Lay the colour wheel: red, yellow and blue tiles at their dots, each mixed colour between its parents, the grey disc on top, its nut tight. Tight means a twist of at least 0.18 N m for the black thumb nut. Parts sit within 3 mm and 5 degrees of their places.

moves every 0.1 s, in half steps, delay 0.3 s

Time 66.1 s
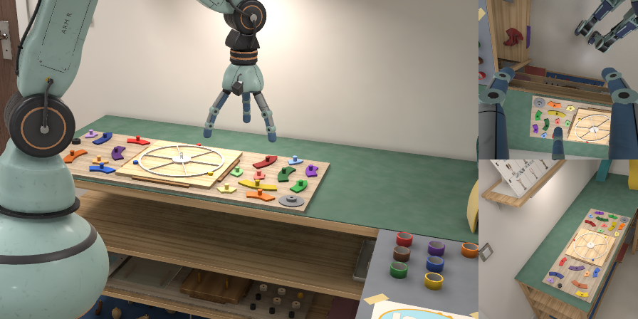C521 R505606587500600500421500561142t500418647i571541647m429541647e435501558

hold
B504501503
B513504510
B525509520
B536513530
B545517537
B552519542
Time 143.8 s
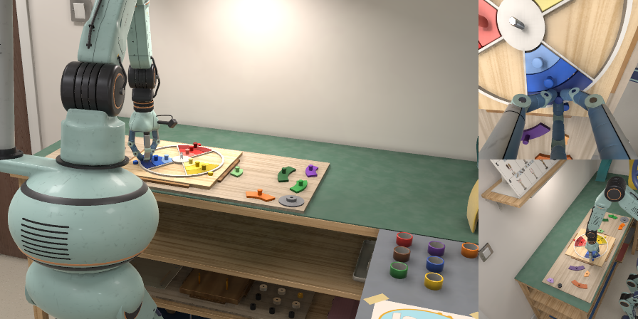C521 R433668699500600500432500426007t500489646i510506646m490506646e431525667

R500504500t500505497i493496496m507496496
Rt500499500i499500500m501500500
Rt500498500i502501500m498501500
Rt500496500i504502500m496502500
Rt500496500i504502500m496502500
R500502500
R500486500t500496501i503502501m497502501
R498468501i503502501m497502501
R485456504500498500500t500498501i501501501m499501501
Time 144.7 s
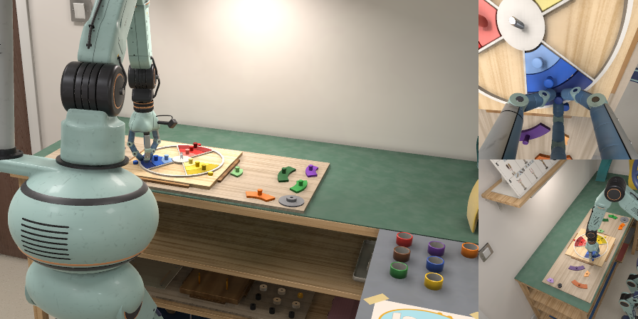C521 R433668700500600500432500426013t500486645i513507645m487508645e431525667

R462458506500496500500
R422476514500492500500t500499500
R390496520500488500500
R374508523500488500500
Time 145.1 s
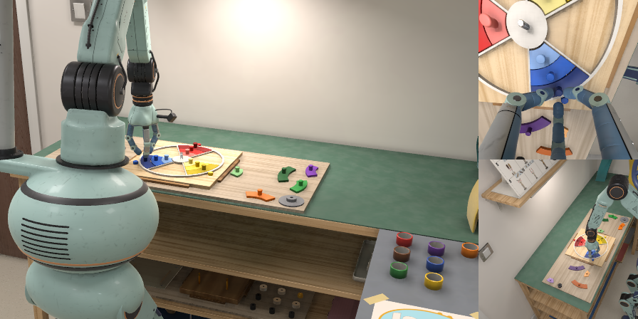C521 R429660700500600500434500425020t500482647i516509647m484509647e428519662

R378514522498488501500i501500500
R411518515500490503500m499500500
R446520508
R475516504501498502500
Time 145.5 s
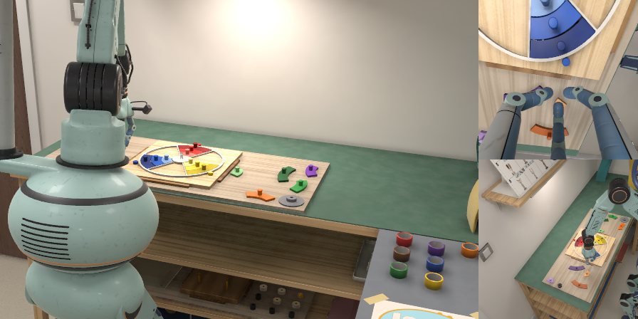C521 R406660705501600500440501420020t500482646i515509647m485509647e414522665

R494510502
hold
hold
hold
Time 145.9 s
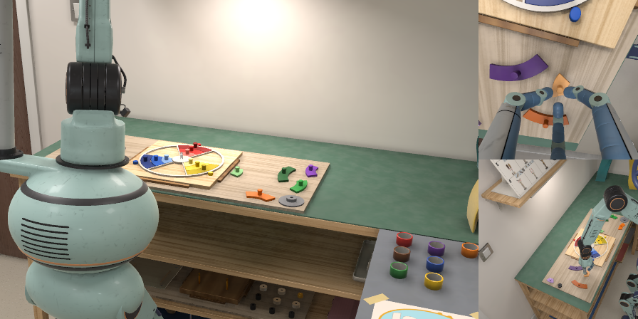C521 R396664706501600500443500418021t500482646i516509647m484509647e410525667

R499502496
R498506494
R496512495
R499518498
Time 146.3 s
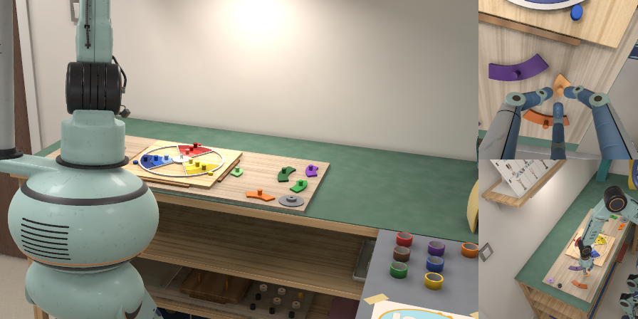C521 R396664707500600500443500418021t500482646i516509647m484509647e410525667

R502522499
R500522500
R500518500
R500514500
